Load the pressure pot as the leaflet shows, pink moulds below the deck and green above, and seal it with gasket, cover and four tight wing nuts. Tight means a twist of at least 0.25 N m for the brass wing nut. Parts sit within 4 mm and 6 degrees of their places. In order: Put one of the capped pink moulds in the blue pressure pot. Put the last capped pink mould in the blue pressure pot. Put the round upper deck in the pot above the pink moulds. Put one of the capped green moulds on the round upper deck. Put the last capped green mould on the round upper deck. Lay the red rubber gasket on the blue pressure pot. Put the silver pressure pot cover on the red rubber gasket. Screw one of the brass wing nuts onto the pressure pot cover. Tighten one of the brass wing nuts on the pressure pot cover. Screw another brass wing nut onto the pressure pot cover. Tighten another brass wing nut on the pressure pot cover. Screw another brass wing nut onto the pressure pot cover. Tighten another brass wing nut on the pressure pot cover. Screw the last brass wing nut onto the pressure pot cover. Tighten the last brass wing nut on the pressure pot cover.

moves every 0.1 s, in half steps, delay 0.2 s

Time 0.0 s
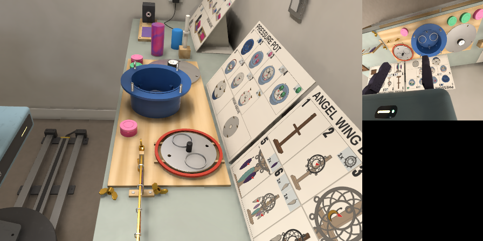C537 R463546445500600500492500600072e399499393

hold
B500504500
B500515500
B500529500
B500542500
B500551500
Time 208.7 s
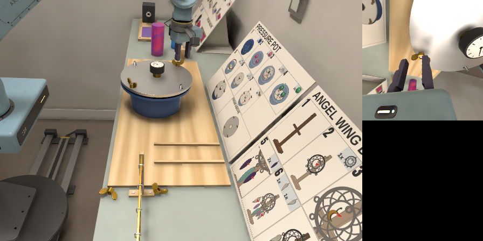C537 R508602467500600500428500430031e436525438

R500500500502432500500
R500500500500464500500
R500500500500480500500
R500500500500482500500e506506487
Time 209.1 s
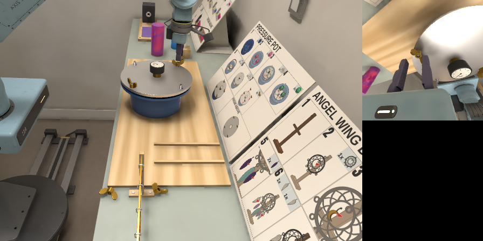C537 R508602467500600500483500401031e437526433

R500502500500482502500e513514471
R500502500500482502500e519522458
R502502500500484500500e522528450
R500502502500482500500e527538443
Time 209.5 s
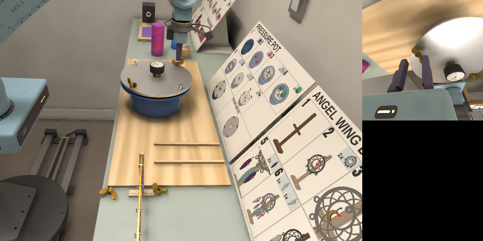C537 R508602468500600500501500400031e439528430

R500500500500482500500e531550437
R500500500500484500500e535564438
R500500500500490500500e536572446
R502502498e527558461
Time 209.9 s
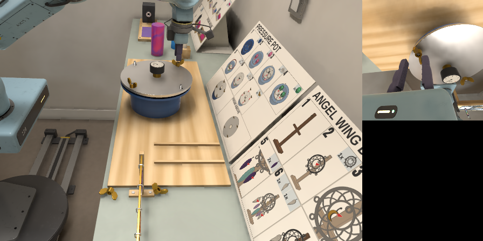C537 R507602468500600500516500401031e445536418

R502510498e514532481
R502520502
R500528502
R500524502
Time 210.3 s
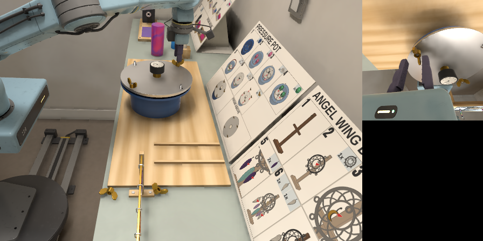C537 R508603467500600500520500402031e450548409

R500514504
R499506506
hold
hold
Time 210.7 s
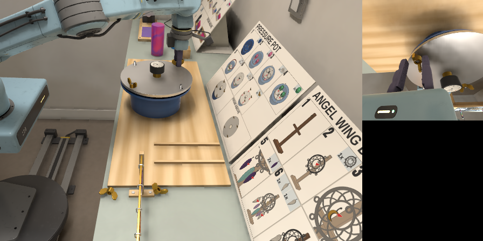C537 R508607468500600500520500402031e452550409

hold
R500500500500500498470
hold
hold
hold
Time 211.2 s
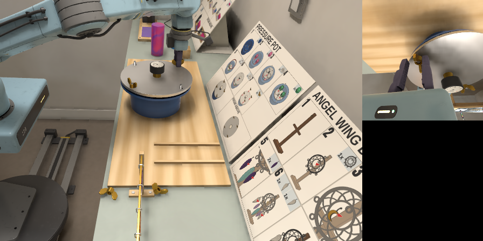C537 R508608468500600500520500402025e452550409

hold
hold
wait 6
R500500498500506500500
R500502498500516500500
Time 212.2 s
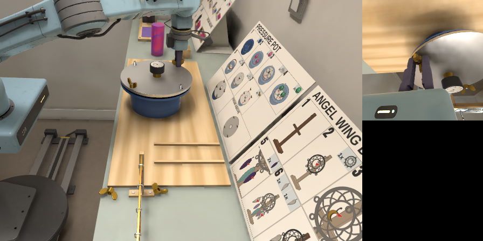C537 R508608468500600500520500402014e451550409

R500500498500528500500
R498500500500534500500
R498500500500538500500e500504496
R500500500500538500500
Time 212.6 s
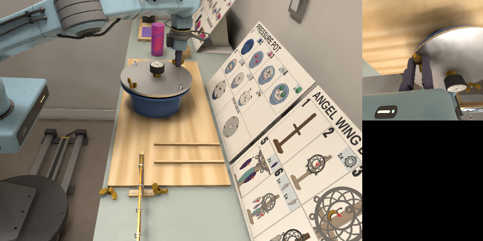C537 R508608468500600500509500400014e451549409

R500500500500538500500
R500500500500538500500
R500502500500538500500
R498502498500538500500
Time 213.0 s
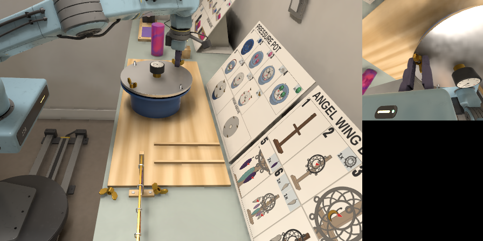C537 R507608468500600500481500402014e451550409

R500500498500538500500e500502496
R500500500500540500500
R500500500500540500500
R500500500500538498500
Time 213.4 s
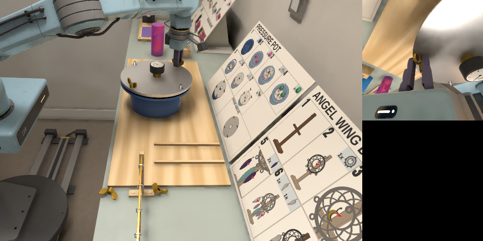C537 R507608469500600500458500409014e451549409

R500500500500538498500
R500500500500538500500e500504498
R500500500500538500500
R500500500500538500500
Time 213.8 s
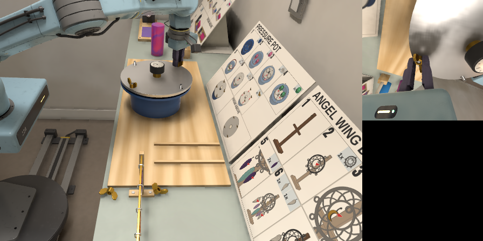C537 R506608469500600500431500428014e451549409

R502500500500538500500
R502500500500538500500
R502500500498540500500
R502500500498540500500e500502500
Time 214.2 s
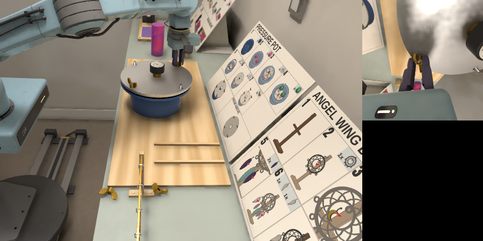C537 R506608469500600500415500447014e451549409

R502500500500538500500
R502500500500538500500
R500500500500538500500
R500500500500538500500
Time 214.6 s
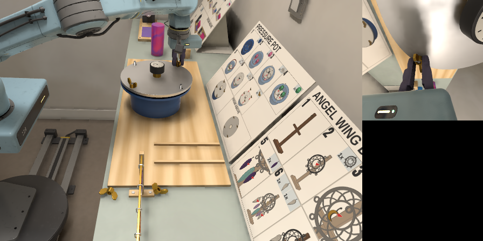C537 R506608470499600500404500473014e451549409

R500500500498538500500e500502500
R502500500498538500500
R502500500500538500500
R502500500500538500500
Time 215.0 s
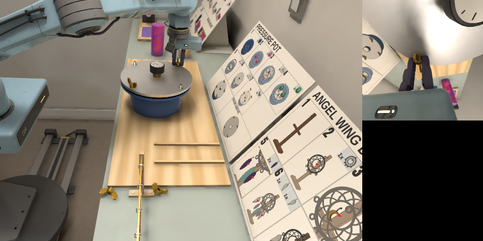C537 R506608470500600500400500504014e451549410

R502500500500540500500
R502500500500540500500
R502500498500538500500e502504500
R502500498500538500500
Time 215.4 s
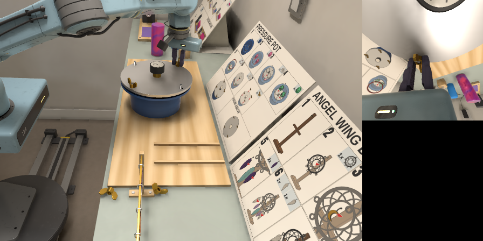C537 R506608471500600501404500529014e451549410

R502500498500538500500
R502500498498538500500
R504500498498538500500
R504500498500538500500e502504500
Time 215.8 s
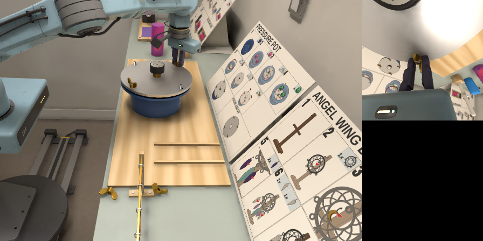C537 R506608471500600501418499558014e451549410

R504500498500538500500
R504500498500540500500
R504500498500540500500
R502500498498538500500
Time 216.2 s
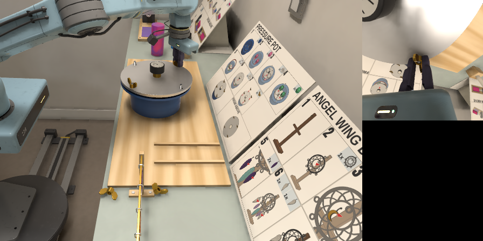C537 R506608471500600501438499578014e452549411

R502500498498538500500e504504502
R502500498500536500500
R502500498500530500500
R502500498500522500500
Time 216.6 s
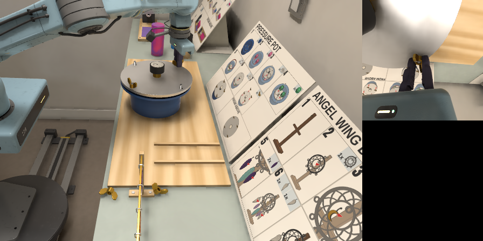C537 R507608472501600500463500593014e452549412

R502500498500512500500
hold
hold
R502498498500508500500
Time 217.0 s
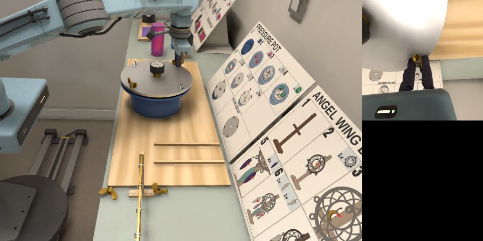C537 R507608472501600501479499598014e452550412

R502498498500516500500
R502498498500526500500
R502498498500534500500
R504498498500538500500
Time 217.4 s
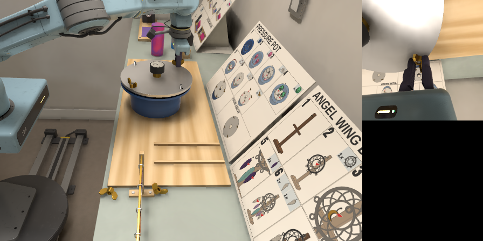C537 R507608472501600501485499599014e452549412

R502498496500538500500e502502500
R502498498500538500500
R502498498500538500500
R502498498500538500500
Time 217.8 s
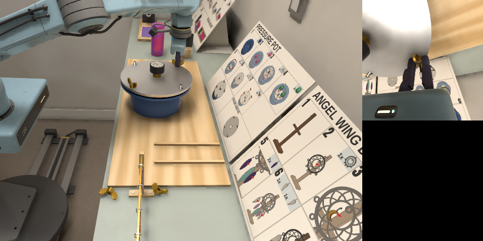C537 R508608472501600501512499599014e452549412

R502498496500538500500
R502500496500538500500e502504498
R502500496500538500500
R502500496500538500500
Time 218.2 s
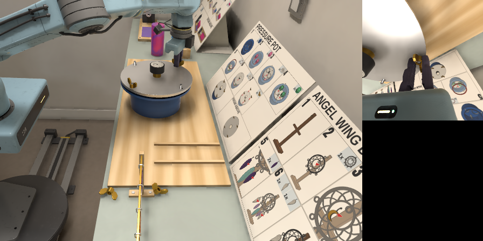C537 R508608472501600500540499592014e452549413

R502500496500536500500
R502500496500536500500
R502500496500538500500
R502500496500538500500e502504498
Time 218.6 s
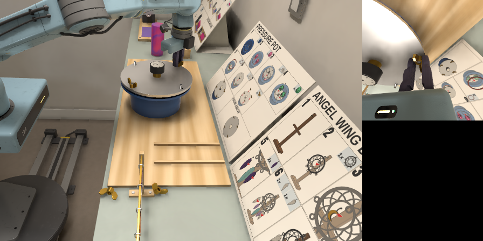C537 R509608471501600500561499579014e452549413

R502500496500538500500
R502500496500538500500
R502500496500538500500
R502500496500538500500
